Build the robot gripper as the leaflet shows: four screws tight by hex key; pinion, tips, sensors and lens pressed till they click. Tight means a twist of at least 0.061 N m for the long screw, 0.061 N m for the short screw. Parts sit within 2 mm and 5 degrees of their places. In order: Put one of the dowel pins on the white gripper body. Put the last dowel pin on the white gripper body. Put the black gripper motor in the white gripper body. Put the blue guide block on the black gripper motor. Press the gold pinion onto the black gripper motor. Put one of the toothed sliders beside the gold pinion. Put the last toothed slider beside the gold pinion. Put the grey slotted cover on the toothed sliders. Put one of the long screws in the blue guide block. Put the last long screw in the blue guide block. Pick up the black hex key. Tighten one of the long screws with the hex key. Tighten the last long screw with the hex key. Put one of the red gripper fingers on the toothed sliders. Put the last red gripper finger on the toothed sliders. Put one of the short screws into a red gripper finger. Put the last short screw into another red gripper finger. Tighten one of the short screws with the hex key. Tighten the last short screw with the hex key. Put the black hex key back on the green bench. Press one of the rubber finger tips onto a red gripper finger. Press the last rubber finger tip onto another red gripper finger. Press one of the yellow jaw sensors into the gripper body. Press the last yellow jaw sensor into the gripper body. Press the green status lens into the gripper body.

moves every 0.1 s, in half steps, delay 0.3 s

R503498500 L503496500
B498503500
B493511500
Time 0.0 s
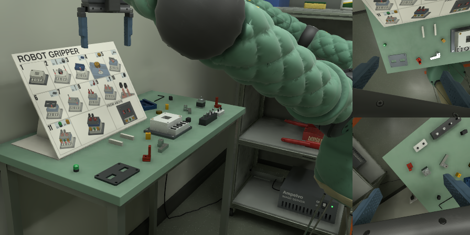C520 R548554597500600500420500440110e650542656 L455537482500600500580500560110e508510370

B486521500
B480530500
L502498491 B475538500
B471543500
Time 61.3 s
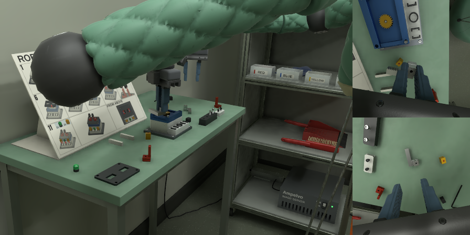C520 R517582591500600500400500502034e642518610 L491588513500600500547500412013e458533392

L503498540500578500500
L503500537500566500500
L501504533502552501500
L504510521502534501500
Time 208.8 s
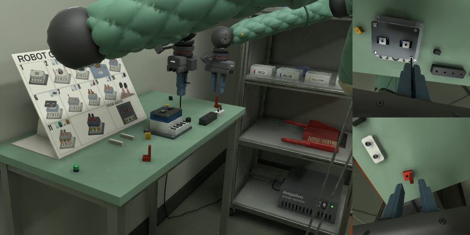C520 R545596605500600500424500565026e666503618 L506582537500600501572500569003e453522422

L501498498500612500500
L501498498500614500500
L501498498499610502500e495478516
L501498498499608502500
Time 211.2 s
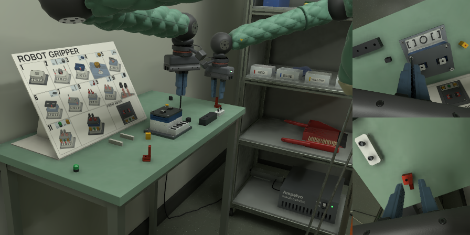C520 R545604605500600500423500564026e664507617 L506582538500600500411500454004e449504427

hold
hold
R501496498502500501474
hold
hold
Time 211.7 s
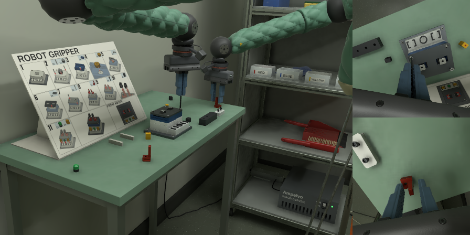C520 R545606605500600500423500564026e664508616 L506582538500600500411500454004e449504427

R503498500
hold
hold
hold
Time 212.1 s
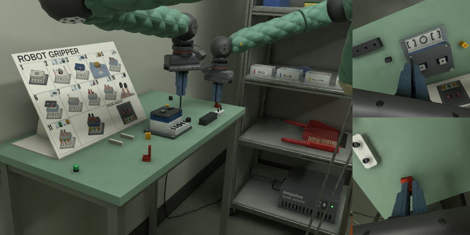C520 R545606605500600500423500564006e664508617 L506582538500600500411500454004e449504427

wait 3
R501500498
hold
hold
L501496498502476501500
R501496498500498500500 L501496498502454501500
R501482498500496500500 L501494498500466500500
R501462496500492500500 L503492500
R494436488500480500500 L503484500499498502500
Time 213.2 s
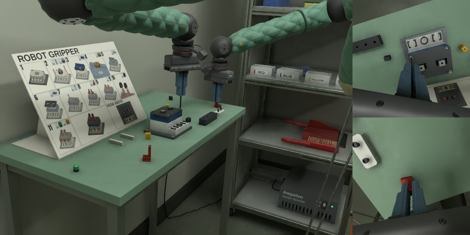C520 R545606605500600500423500564006e664508616 L505582538500600500421500439004e449505426

R485418474500468500500e475464504 L502474497500498503500
R470412453500456500500e459458502 L494456488500484500500
R457424431500446500500e442468497 L481442478500464500500
R443440415500436500500e424478491 L455442459500440500500
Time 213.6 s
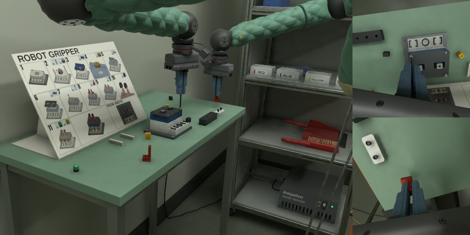C520 R542593602499600500414499552006e663501618 L505579538499600500424500435004e449504426

R438458409500432497500 L435450439500422500500
R435472404498428499500 L427462431500410500500e496482415
R435482404500428500500 L430476433500408500500e500484423
R435492404500426500500 L434484438500406500500e503492425
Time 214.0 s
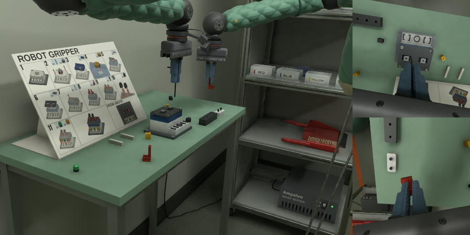C520 R529580583500600500400500501006e650494616 L494567527500600500466500406004e448499413

R438496406499428502500 L439490442500408500500e506494435
R436496405499430502500 L442494444499406502500
R436496402499434502500 L442494444499404502500
R439498407502444501500 L443498445500408500500
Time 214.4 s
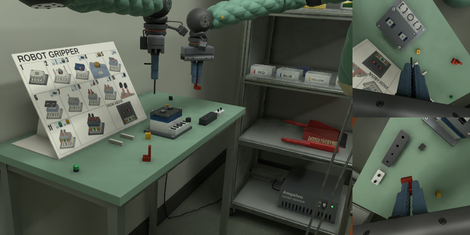C520 R514579562500600500415500448006e631493611 L479565514500600500536500407004e448496394

R445498414502452501500 L443498445500406500500
R452500424500462500500 L443496445500404500500e511488448
R463504445499476502500 L443496445500406500500
R479512464499486502500 L442494447499404502500
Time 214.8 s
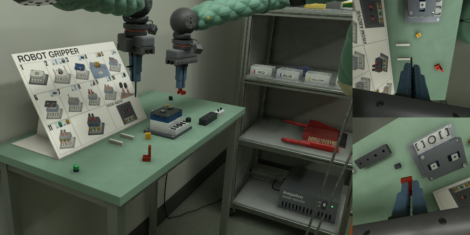C520 R502579544500600501440500420006e611494602 L468565503500600500584500446004e451494378

R492516484500492500500 L443496445499404502500
R500510497 L443496445500408500500
L437496441500406500500
L435496437500406500500
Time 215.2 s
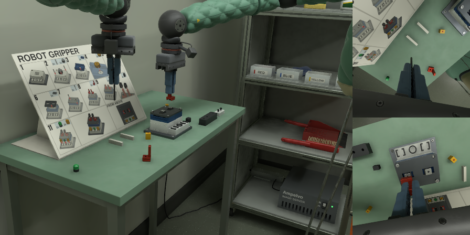C520 R496582535500600500451500413006e603496597 L453565489500600500597500523004e454491366

L431496436500406503500
L427496433500410503500
L430498433500418500500
L437498438500432500500
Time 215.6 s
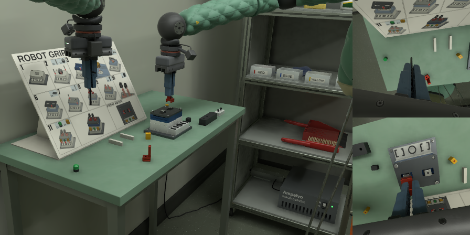C520 R496582535500600500451500413006e603496596 L438564476500600500559500581004e459488354

L450498453500450500500
L465504467499468502500
L480508480499480502500
L491504488
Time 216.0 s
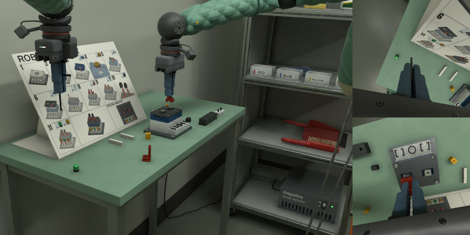C520 R496582535500600500451500413006e603496596 L424565464500600500516500599004e463486346

hold
L503496500502500501500
R504496498
hold
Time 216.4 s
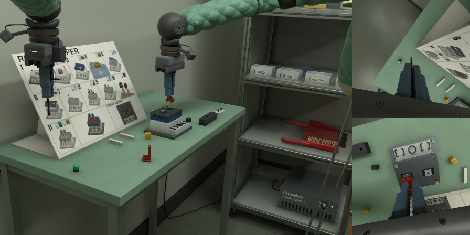C520 R496582535500600500451500413006e603496596 L422566462500600499510501599004e464485344

hold
hold
hold
hold
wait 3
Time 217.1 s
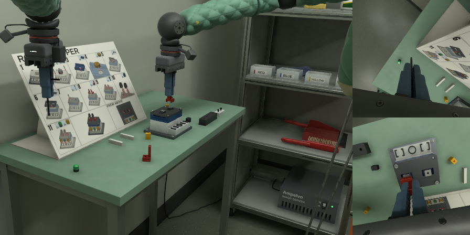C520 R496582535500600500451500413006e603496596 L422567462500600500510500600004e464485344

R504496501
hold
R503496500
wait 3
R504498501
R504500501
R504504501
R503506500
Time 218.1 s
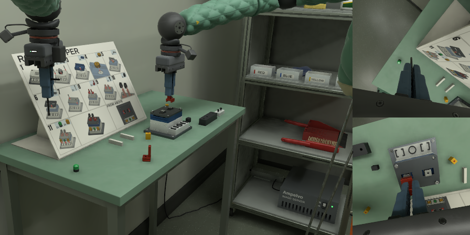C520 R496582535500600500451500413006e604496597 L422567462500600500510500600003e464485344

R503508500
R503508500
R503508500
R503508500
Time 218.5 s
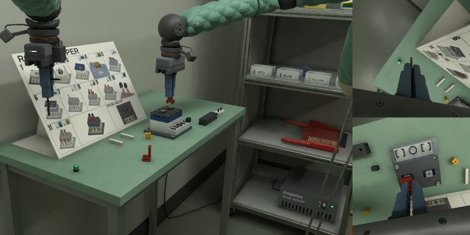C520 R496584536500600500451500413006e604497596 L422567462500600500510500600003e464485344

R503508500
R503508500
R501508498
R502506497
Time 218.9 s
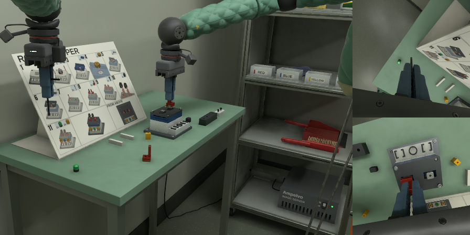C520 R496586536500600500451500413006e603499596 L422567462500600500510500600003e464485344

R504502498
hold
hold
R503498500500500500514
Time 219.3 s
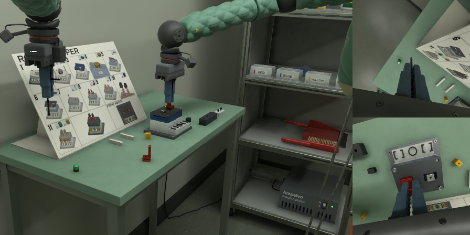C520 R496588535500600500451500413006e603500596 L422567462500600500510500600003e464485344

hold
hold
R503496500
hold
hold
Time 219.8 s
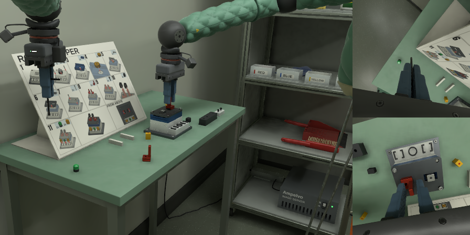C520 R496588535500600500451500413020e603500596 L422567462500600500510500600003e464485344

hold
R503486500499500502506
R503472500
R503462500
R502458497500502500500
R500460477500508500500
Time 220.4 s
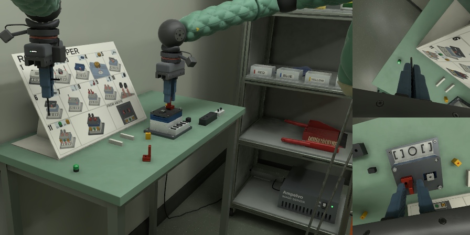C520 R496585535499600500451499413026e604498596 L422567462500600500510500600003e464485344

R495466454500516500500
R488478426500526500500
R483488405500536500500
R483494392500546500500
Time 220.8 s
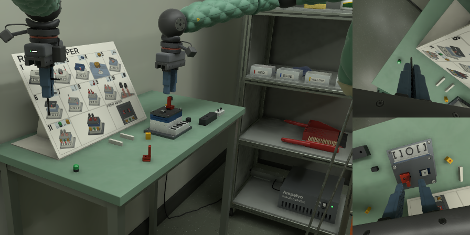C520 R496578530499600500446499416026e602495595 L422566462500600500510500600003e464485344

R484496391500552500500
R484498391500556500500
R481502388500558500500
R482512390500558500500
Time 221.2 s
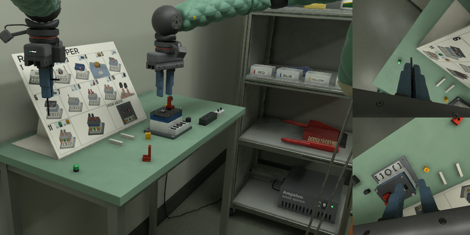C520 R491577505500600500418500443026e590497586 L422567462500600500510500600003e464485344

R483522392500556500500
R485534409500546503500
R489548422500540503500
R494554448499530502500
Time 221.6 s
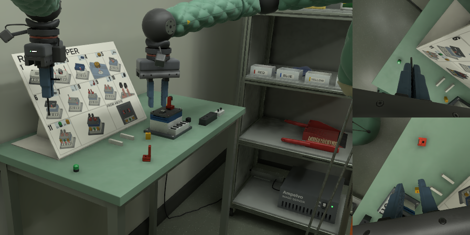C520 R487580485501600500403501477026e577503572 L422567462500600500510500599003e464485344

R498550473499520502500
R501540488500512500500
R502528497500506500500
R504514498
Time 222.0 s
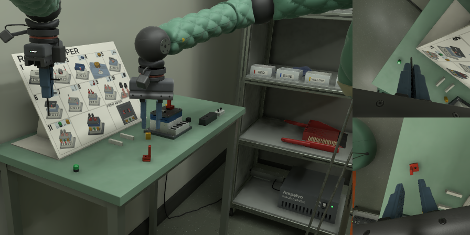C520 R485592473500600500400500501026e572511562 L422567462500600500510500600003e464485344

hold
hold
hold
hold
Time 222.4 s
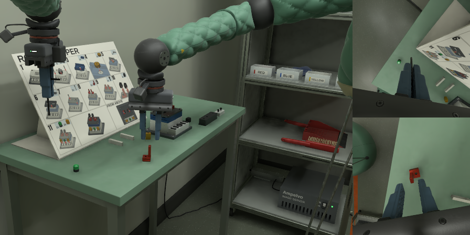C520 R485596472500600500400500503026e571514561 L422567462500600500510500600003e464485344

R502508501
R500522500500498500500
R501532498
R501534498
R503528500
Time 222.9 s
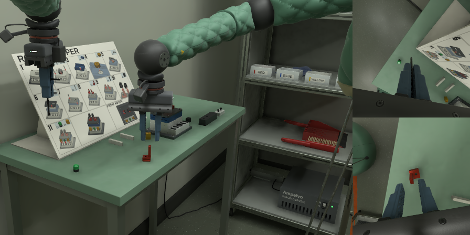C520 R484598472500600500400500503026e571515560 L422567462500600500510500600003e464485344

R503520500
hold
hold
hold
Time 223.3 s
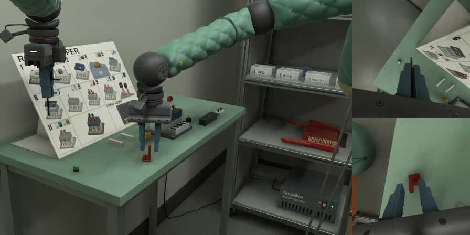C520 R484605472500600500400500502026e572518559 L422567462500600500510500600003e464485344

R502498501499500502474
hold
hold
hold
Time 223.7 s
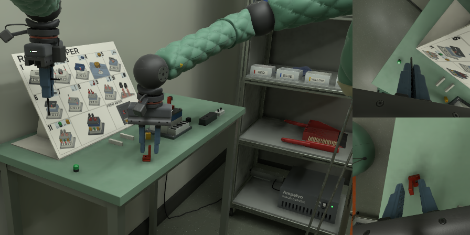C520 R484606472500600500400500502026e572519559 L422567462500600500510500600003e464485344

hold
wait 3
R504478501502496501500
R503458502502490501500
R506434509500482500500
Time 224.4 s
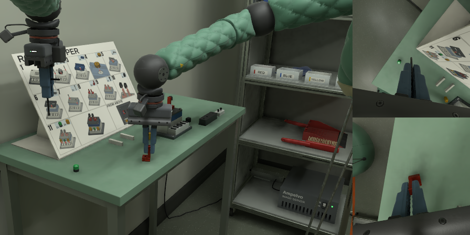C520 R484606472500600499400500502006e572519559 L422567462500600500510500600003e464485344

R508414523501472498500
R511408548501460498500
R513416572500450500500
R517436598498442499500
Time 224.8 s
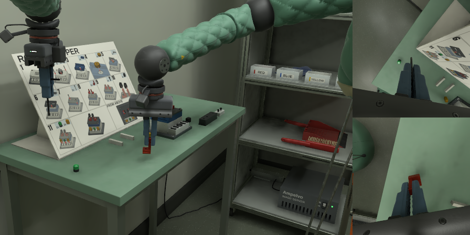C520 R485595474499600500400499492006e572510563 L422567462500600500510500600003e464485344

R518460610500440500500
R519478619500438500500
R520490617501440498500
R520496610501448498500
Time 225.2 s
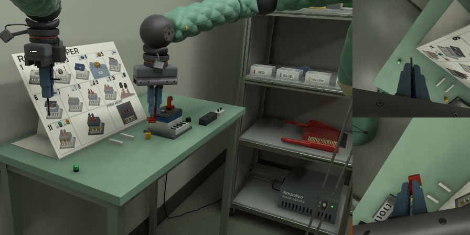C520 R488579494499600500414499450006e581499577 L422566462500600500510500600003e464486344

R517498605500456500500
R515500586500466500500
R515504571503476500500
R511512543503486500500
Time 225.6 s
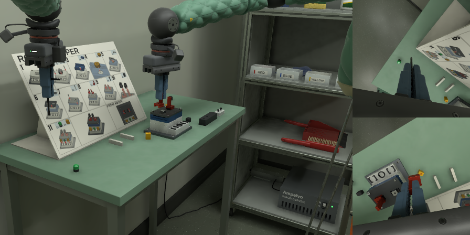C520 R491579519500600499440499420006e593495589 L422567462500600500510500600003e464485344

R506518519500494500500
R504512505
hold
R503496500
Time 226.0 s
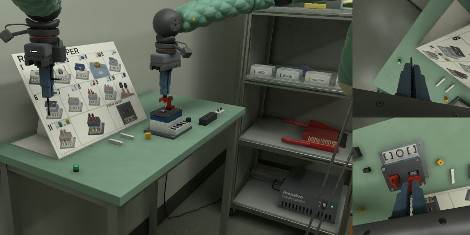C520 R493581529500600500450500413006e598495593 L422566462500600500510500600003e464485344

hold
hold
hold
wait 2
R501498498
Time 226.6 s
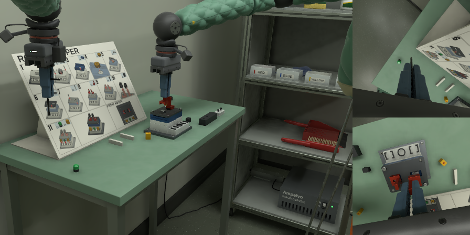C520 R493582529500600500450500413006e599495593 L422567462500600500510500600003e464485344

R501500498
R501502498
R501504498
R503508500
R503508500
R503508500
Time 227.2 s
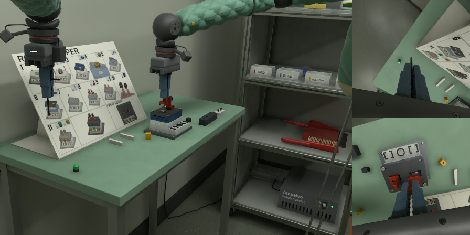C520 R492583529500600500450500413006e598496593 L422567462500600500510500600003e464485344

R503508500
R503508500
R503506500
R503506500
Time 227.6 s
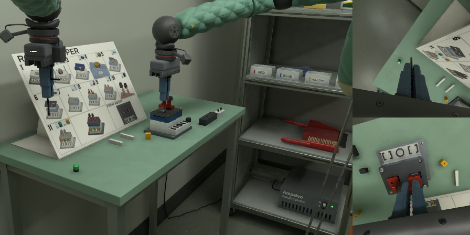C520 R492585529500600500450500413006e598497592 L422567462500600500510500600003e464485344

R503508500
R503506500
hold
R503498500
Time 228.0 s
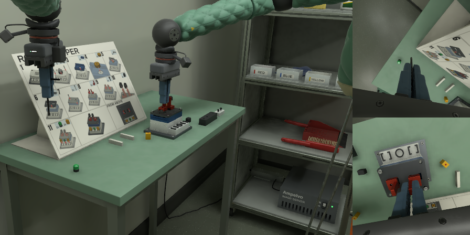C520 R492588529500600500450500413006e598499592 L422567462500600500510500600003e464485344

hold
hold
R503498500500500500514
hold
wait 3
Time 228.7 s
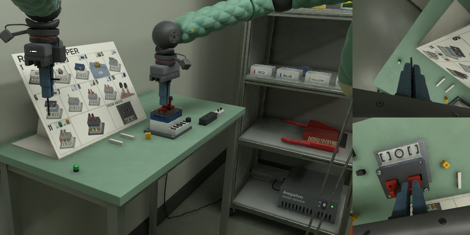C520 R492589529500600500450500413016e598499592 L422567462500600500510500600003e464485344

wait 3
R503484500500500500503
R503472500
R503462500
R506458502
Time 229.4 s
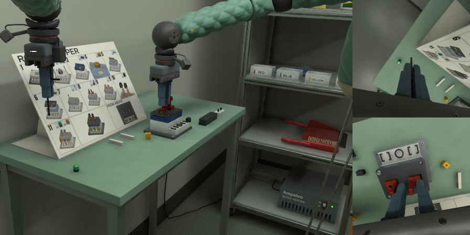C520 R492588529500600500450500413020e598499592 L422567462500600500510500600003e464485344

R522458517500510500500
R541466535500522500500
R564478558500538500500
R582490574500552500500
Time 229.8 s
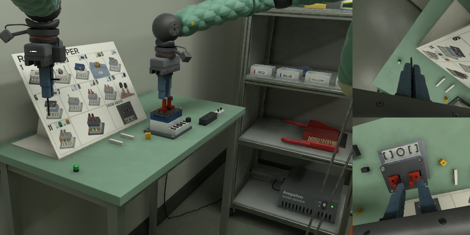C520 R493581530500600500450500414023e600494594 L422567462500600500510500600003e464485344

R591494583500564500500
R591498583500572500500
R590500580500576500500
R591506583500580500500
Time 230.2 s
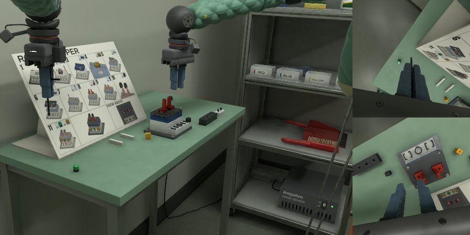C520 R510577546500600500420500440023e618492606 L422566462500600500510500600003e464485344

R587516580500578500500
R589530579498578499500e590522523
R577550570500570500500e576530515
R559564554500558500500e555540506
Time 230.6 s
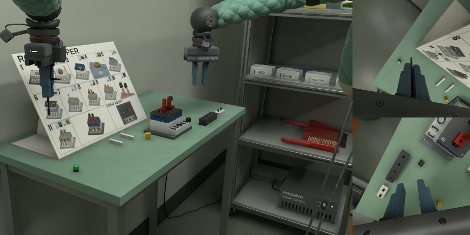C520 R529579564499600500400499494023e642494614 L422566462500600500510500600003e464485344

R541570535500544500500e528544499
R521564518500530500500
R510550507500518500500
R506536502500510500500
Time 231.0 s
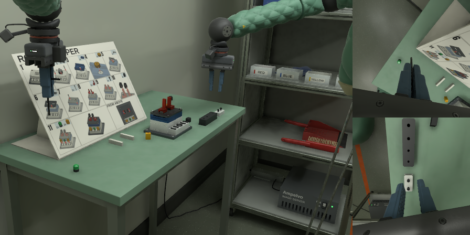C520 R542592576500600500408500538023e657501617 L422566462500600500510500600003e464486344

R504516501502504501500
hold
R503496500
R504496498500500500500
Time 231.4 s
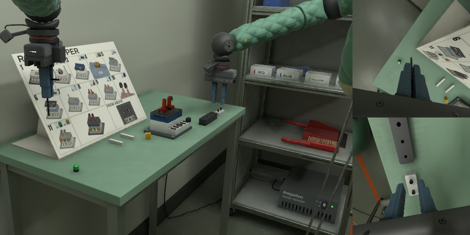C520 R543601577500600500412500547023e657506616 L422567462500600500510500600003e464485344

hold
hold
R500512500500500500506
R500526500
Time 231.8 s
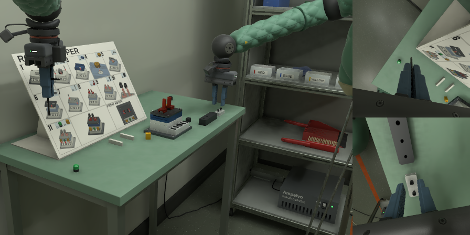C520 R543601577500600500412500547023e658506616 L422566462500600500510500600003e464485344

R503528500
R503522500
R503512500
R503502500
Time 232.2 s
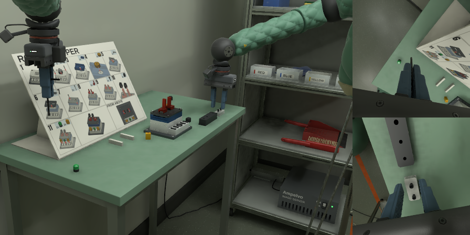C520 R543606577500600500412500547029e657508615 L422567462500600500510500600003e464485344

hold
hold
R503498500500500500471
hold
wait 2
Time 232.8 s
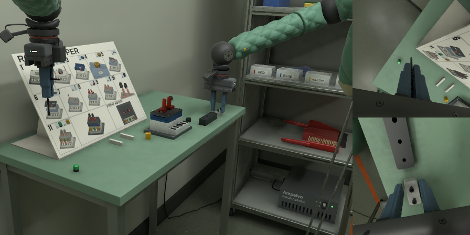C520 R543608577500600500412500547029e656510615 L422566462500600500510500600003e464485344

hold
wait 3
R503478500
R504456498
R506432492
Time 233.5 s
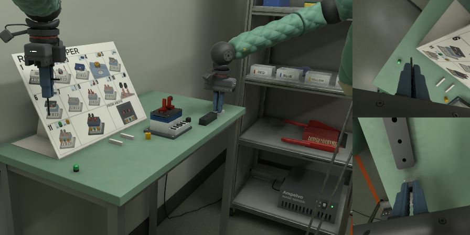C520 R543608577500600500412500547007e656510615 L422567462500600500510500600003e464485344

R510416480
R511402458e492454507
R509400437e484454505
R500410420e461464499
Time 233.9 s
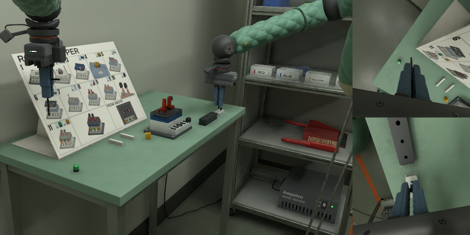C520 R544595575500600500412499547007e659503617 L422567462500600500510500600003e464485344

R487426408
R471440401498502499500
R457454401
R440468403
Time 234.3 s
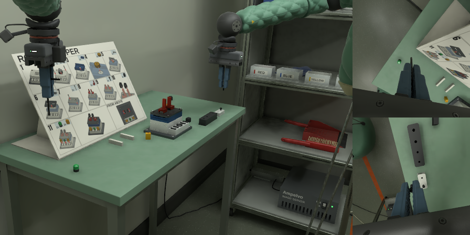C520 R544577562499600500412499547007e653494617 L422566462500600500510500600003e464485344

R427480411
R411492426e383510456
R400500440500502503500e384510448
R391508456e387512444
